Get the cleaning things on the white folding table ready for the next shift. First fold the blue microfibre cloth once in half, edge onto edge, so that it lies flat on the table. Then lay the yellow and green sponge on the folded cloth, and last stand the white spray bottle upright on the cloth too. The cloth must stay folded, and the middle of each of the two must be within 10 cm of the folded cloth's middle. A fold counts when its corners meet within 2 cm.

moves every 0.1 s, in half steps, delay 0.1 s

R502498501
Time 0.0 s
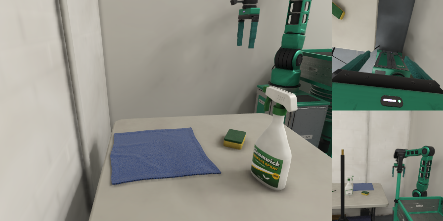C522 R599534545500600500489500599128e690440596

R498500495
R488506486499500502494
R473516471500500504500
R456528455499500506494
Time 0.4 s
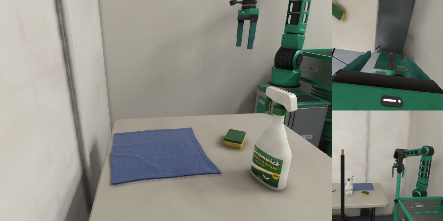C522 R597535543499600500490500599122e688440595

R443536441499500508500
R435540433498500510495
R431540432498498510500
R429542431498498510495
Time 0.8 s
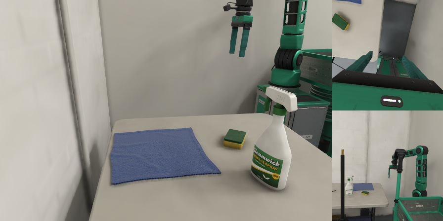C522 R584543530494600500489500599111e676440585

R431542432498500510500
R430542429498500510494
R429540431497500512500
R429540431497498512495
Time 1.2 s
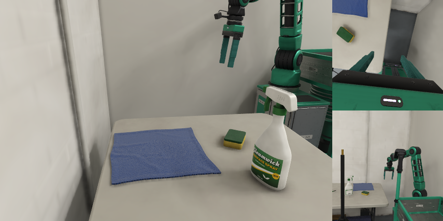C522 R567553513487599499489500599100e658445570

R428542430499498513500
R428542430500500511494
R430540429498500510500
R429542431497500512495
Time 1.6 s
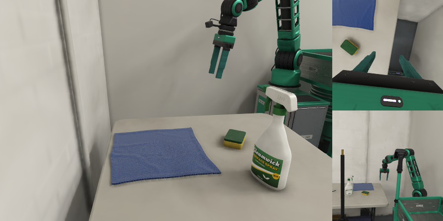C522 R553562500481598498488499599089e648450559

R428542430497500512500
R428542430497500512494
R429540431497500512500
R429540431497498512495
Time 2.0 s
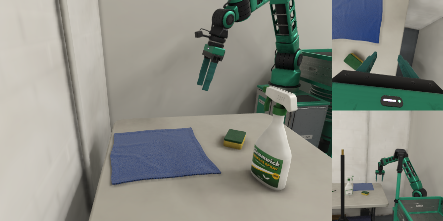C522 R536572483474596497488500599078e633463543

R428540430498498510500
R429540431498500510494
R430542429497500512500
R431540432499498513495
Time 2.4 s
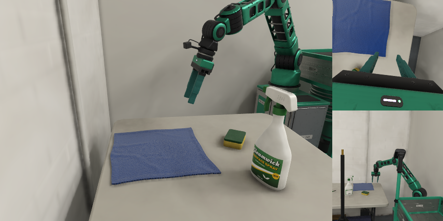C522 R520582468467594496488500599067e622479530

R429542433499498513500
R432544434497500512500
R443544445498500510500
R454548459
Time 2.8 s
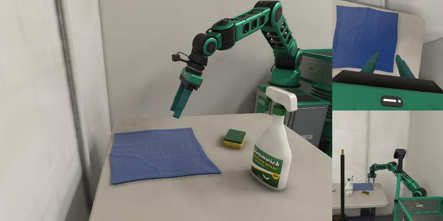C522 R507590455462592495487500599062e616494521

R469550476
R481556490498500504497
R491550496498498504497
R496538500
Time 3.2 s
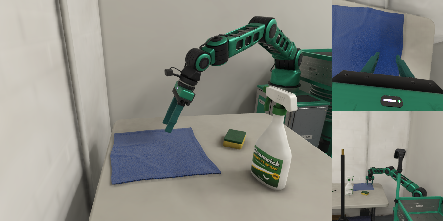C522 R500602450460591496487499599061e610510516

R499520502
R502508501
hold
hold
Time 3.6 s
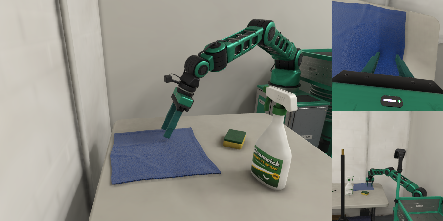C522 R499607450459591495486500599059e609513515

hold
hold
hold
hold
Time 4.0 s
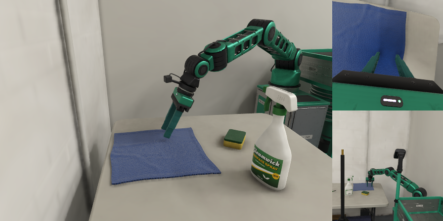C522 R499607450459591495486500599059e609513515

R506496502
hold
hold
hold
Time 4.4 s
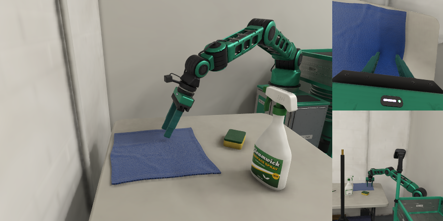C522 R500606450459591495486500599059e609512515

R504500502
R504504502
R504508502
R504510502
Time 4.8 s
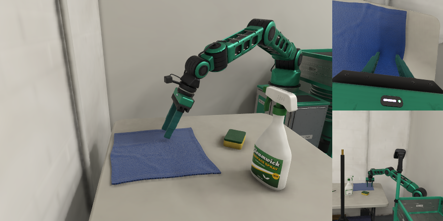C522 R500608450459591495486500599059e609513515

R504510502
R504508502
R504508502
R504498502
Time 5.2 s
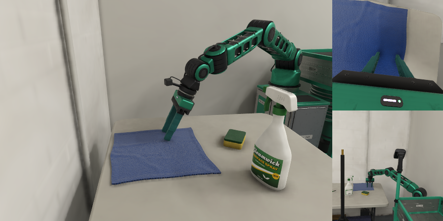C522 R500609450459591495486500599059e608513515

hold
hold
hold
hold
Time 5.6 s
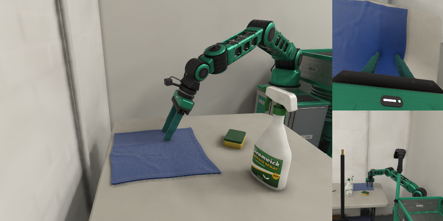C522 R500609450459591495486500599059e608513515

hold
R506498511
R510498522
R516498539
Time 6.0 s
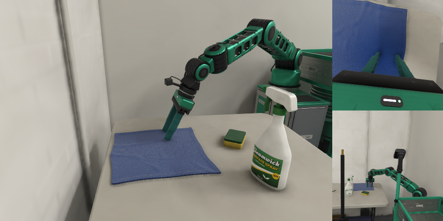C522 R500609452459591495486500599059e609512515

R521498552
R523498560
R524498562
R524498562
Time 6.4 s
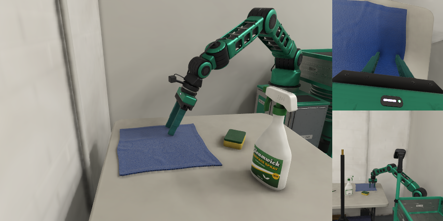C522 R505609465459591495486500599059e611498523

R522498555
R516498544
R511498531
R507500514
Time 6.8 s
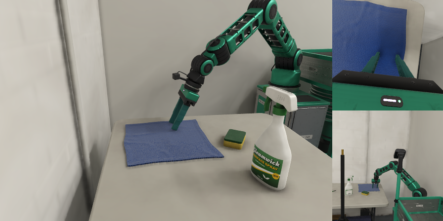C522 R508609474459591495486500599059e613490528

R505500504
hold
hold
R502484501
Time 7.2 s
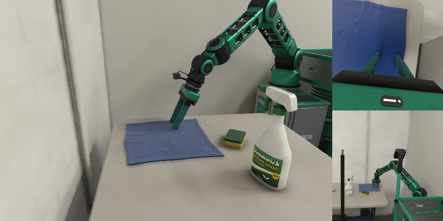C522 R508609474459591495486500599059e613490528

R503468499
R508448492498502499500
R516436478498502499492
R531444452500500500500
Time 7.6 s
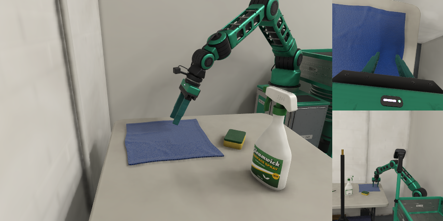C522 R509600473460591494487501599059e615486529

R547464424500498500485
R557480411
R561484407500498500493
R561486407
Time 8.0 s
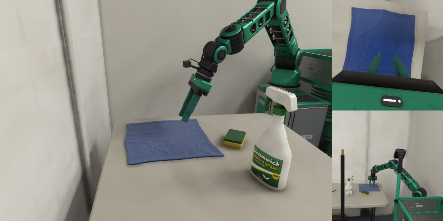C522 R519595457460591494486501599037e620486524

R561486407500498500493
R556488413
R550490423
R538492440
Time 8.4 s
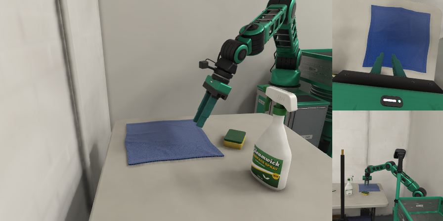C522 R532592436460592494485501599030e628493512

R524494464500498500500
R511496485
R506498496500500500497
R502496501499500502497
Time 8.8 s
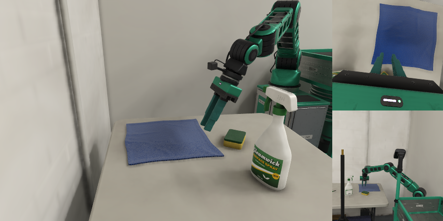C522 R535592431461592493484500599030e630495509

hold
hold
hold
hold
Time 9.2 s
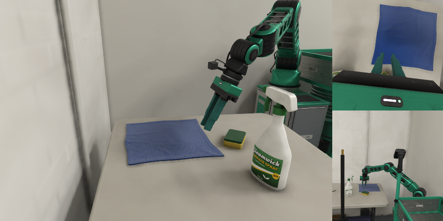C522 R535592431460591493484501599027e630495509

R509504493502500496500
R517512481503500493500
R529526462504498486500
R537536453503496482500
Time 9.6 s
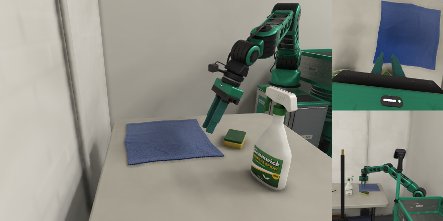C522 R538595427465594495484500599027e629501506

R534544456503496484500
R527546466501498487500
R514540482501500492500
R505528493
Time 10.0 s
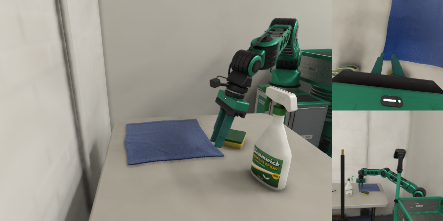C522 R543604419475597496482499598027e626515500

R502514501
R504502502
hold
hold
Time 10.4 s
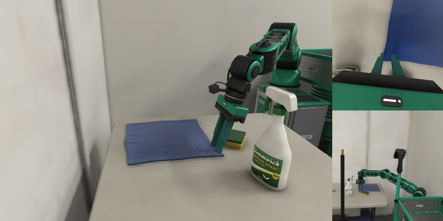C522 R543606419475597496482499598027e626516500

hold
R504504502
R504508502499498502500
R504510502
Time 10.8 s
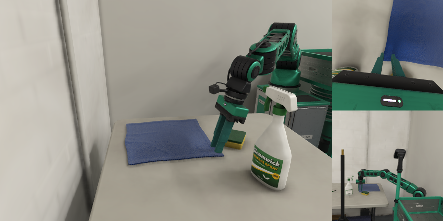C522 R543607419475597496482499598027e626516500

R504508502497500501500
R504510502
R503508503
R504510502
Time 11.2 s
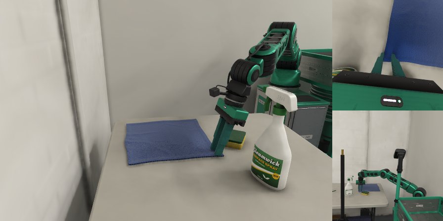C522 R543610419474597495482500598027e625516500

R504510502
R504514502
R503498503
hold
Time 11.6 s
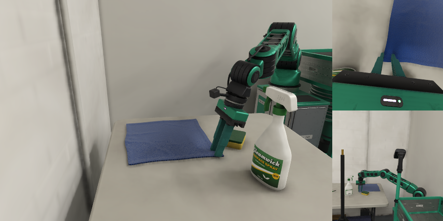C522 R543610419474597495482500598027e625516500

hold
hold
hold
hold
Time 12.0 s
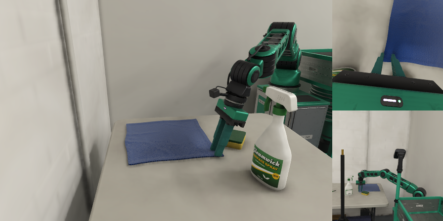C522 R543610419474597495482500598027e625516500

R504500502500500500490
R504502502500500500490
R504502502500500500490
hold
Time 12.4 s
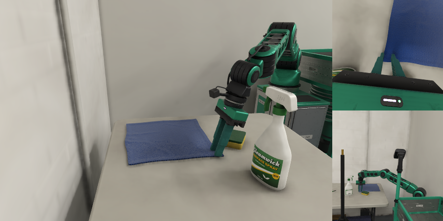C522 R543610419474597495482500598017e625516500

R504502502500500500491
R504502502500500500491
R504502502500500500491
hold
